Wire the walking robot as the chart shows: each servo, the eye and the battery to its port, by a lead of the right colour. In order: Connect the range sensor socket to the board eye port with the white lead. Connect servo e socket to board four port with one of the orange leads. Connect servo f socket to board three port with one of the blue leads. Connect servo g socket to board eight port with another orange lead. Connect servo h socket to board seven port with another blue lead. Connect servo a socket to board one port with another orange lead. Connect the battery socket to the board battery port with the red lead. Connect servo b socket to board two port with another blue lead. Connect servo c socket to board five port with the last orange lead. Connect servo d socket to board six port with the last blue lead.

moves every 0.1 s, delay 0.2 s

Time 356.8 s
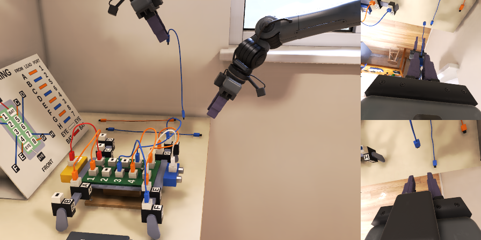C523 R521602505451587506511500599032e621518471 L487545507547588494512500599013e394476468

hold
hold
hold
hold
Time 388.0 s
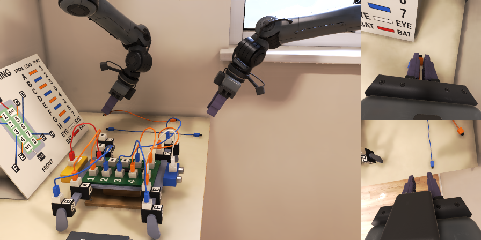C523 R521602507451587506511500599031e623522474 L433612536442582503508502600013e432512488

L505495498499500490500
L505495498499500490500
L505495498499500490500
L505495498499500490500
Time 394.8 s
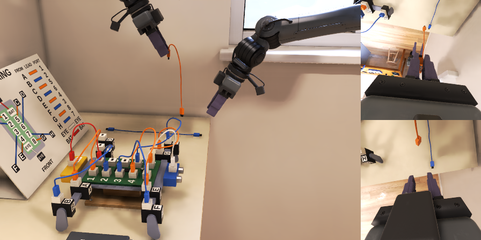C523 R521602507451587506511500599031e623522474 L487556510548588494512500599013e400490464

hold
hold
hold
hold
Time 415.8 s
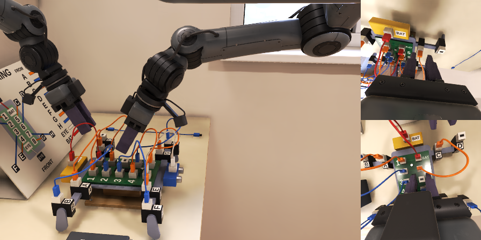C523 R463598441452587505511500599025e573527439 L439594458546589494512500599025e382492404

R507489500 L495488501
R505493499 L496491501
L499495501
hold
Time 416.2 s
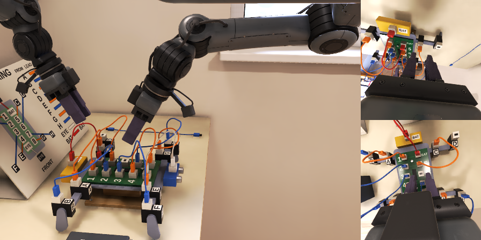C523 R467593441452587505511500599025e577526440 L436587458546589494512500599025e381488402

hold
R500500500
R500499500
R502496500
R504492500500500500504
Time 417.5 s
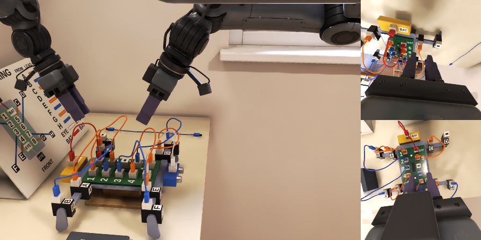C523 R477580443452587504509500600029e586522444 L436586459546589494512500599025e380488402

R524495512500497501505
R525495514500497500500
R526495515500496500500
R528496516500496500500
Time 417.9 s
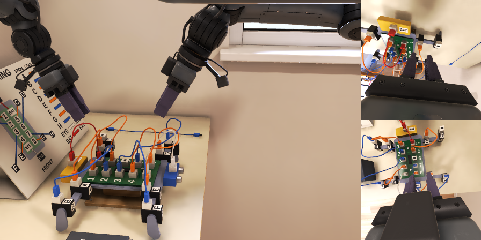C523 R487577447450587502505500600028e596520444 L436586458546589494512500599025e380488402

R528498517500497500500
R525499517500498501500
R518499513500498501500
R512500508
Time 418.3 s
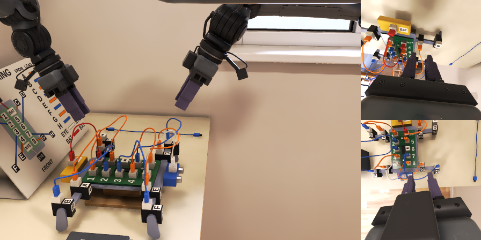C523 R499576454451587500499500600033e607516444 L436586459546589494512500599025e380488402

R505501504500500500503
hold
hold
hold
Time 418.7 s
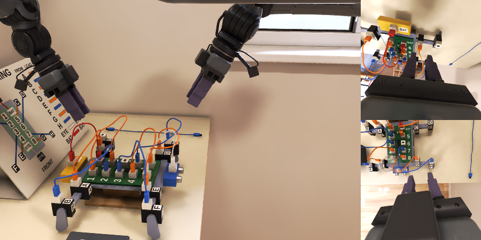C523 R504576458450586499497500600033e612514443 L436586459546589494512500599025e380488402

R500500500500500499496
hold
R500500500
hold
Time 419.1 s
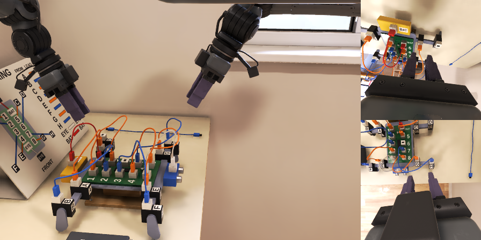C523 R504576458450587499498500600036e612514443 L436586459546589494512500599025e380488402

R500500499500500500505
hold
R500500500 B504499498
B515498493
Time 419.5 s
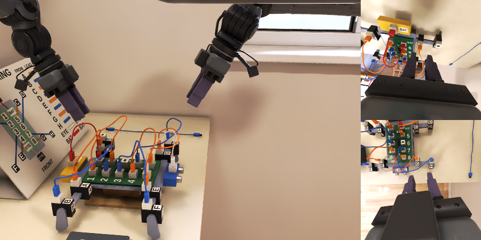C523 R504576458450587499498500600031e612514443 L436586459546589494512500599025e380488402

B529496487
B542494480
B551492476
B556491473
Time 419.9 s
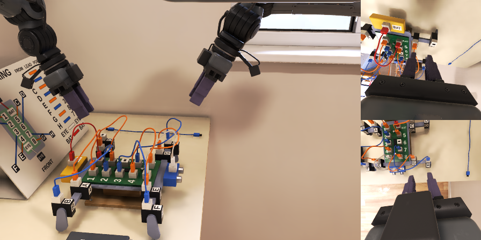C523 R507576464450587500500500600031e614514447 L438586466546589493514500599025e382488411

B556491473
B552492475
B544493479
B533495484
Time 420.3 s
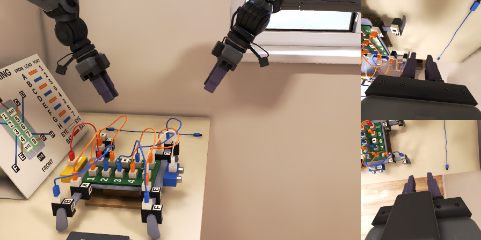C523 R518576489451587504508500600031e624514463 L450586497545589490522500598025e389488446

B518498491
hold
hold
hold
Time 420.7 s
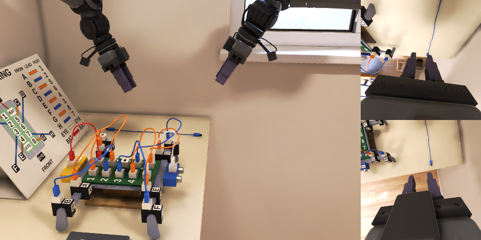C523 R527575505451587506513500599031e630514473 L459585516545589488527500596025e396488468

hold
hold
hold
R500501500 L499502502500499501500
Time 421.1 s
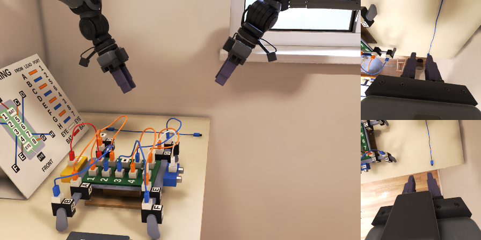C523 R526576504451587506512500599031e630514473 L458586515544589488527500596025e395488467

R500502500 L498505506500498502500
R499503500 L497510512501497504500
R499505500 L496515518501496506504
R499506501 L494518521502495508500
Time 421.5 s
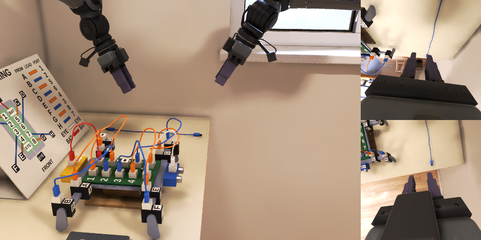C523 R526576504451587506512500599031e630514473 L458587516543589488525500597025e396488468

R499507501 L492518521502494509500
R499507500 L492517516502494510500
R499507500 L493515510502494510505
R499507500 L493513505502496510500
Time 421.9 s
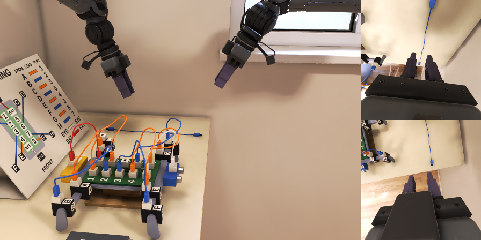C523 R526579504451587506512500599031e629516473 L455594525534594493518501598025e400492473

R498507500 L492511502502499511496
R498507500 L491509501501500512500
R498507501 L492508501501500512500
R499507501 L493508501502500511506
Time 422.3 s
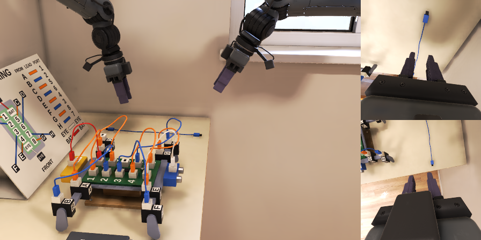C523 R525582504451587506512500599031e629517472 L452600527519598497512500599030e403495476

R499507500 L492508500502500511500
R499507499 L493507501501500511500
R499506499 L493506502501500512500
R499506500 L494506501502500512500
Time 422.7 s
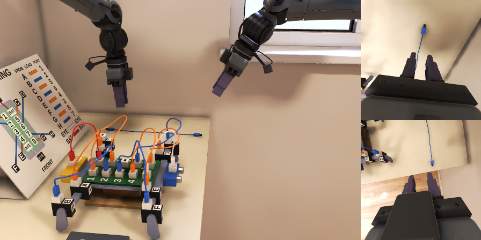C523 R524585504451587506513500599031e628518472 L449604528502600499512500599026e406497479

R498507500 L494506500501500511503
R498507500 L494505500501500511500
R499507501500499500500 L495505501501500512500
R499507501 L495505500501500512500
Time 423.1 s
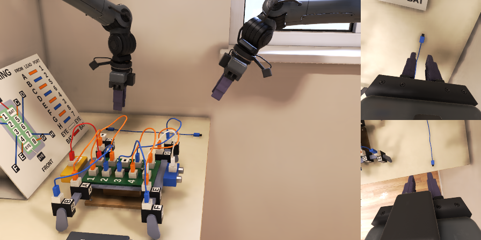C523 R524588504451587506512500599031e627520471 L446607528485599501512501599026e411499483

R499507500 L496505500502500511495
R498506500 L495506500502500511500
R498506500 L496506500501500512500e520506512
R499507501 L497505501501500512505
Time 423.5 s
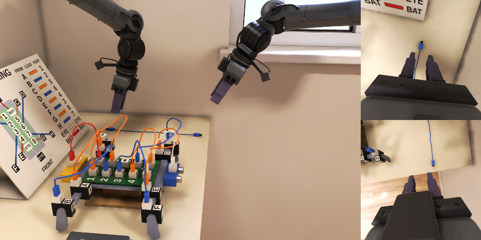C523 R523591504451587506512500599031e626521471 L443609528468595503512501599029e417502487

R500507501 L497504501502500511500
R499507500 L496505499501500511500
R498507499 L496505499501500512500e525508512
R498507500 L498504501501500512500e528505514
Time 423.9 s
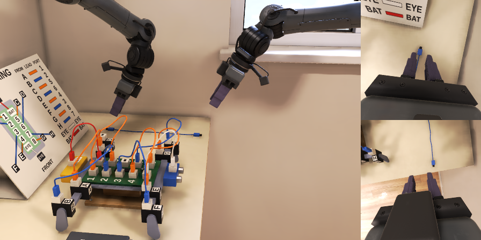C523 R523594505451587506512500599031e625522470 L442611529452588505512500599024e426505492

R499507500 L498503502502500511500e530504513
R499507501 L497503501502500511500e531504511
R499507500 L497504500501500512500
R500507500 L498503500501500512500e533509506
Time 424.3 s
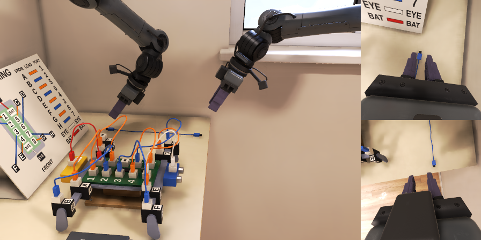C523 R522597505451587506512500599031e624523470 L440613529438578507512501599024e437508497

R500507501 L498503499501500511500e535506506
R499506501 L498503500501500510500e535505505
R499505500 L498502500501500509500e532505502
R499504499 L499500500501500506500
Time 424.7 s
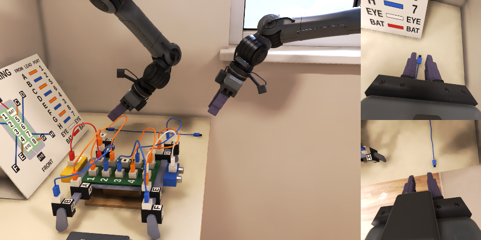C523 R522600505451587506512500599031e623524469 L439615529425566508512501599024e452511500

R499502500 L499500500500500504500
L498501500500500502500
L500500500
hold
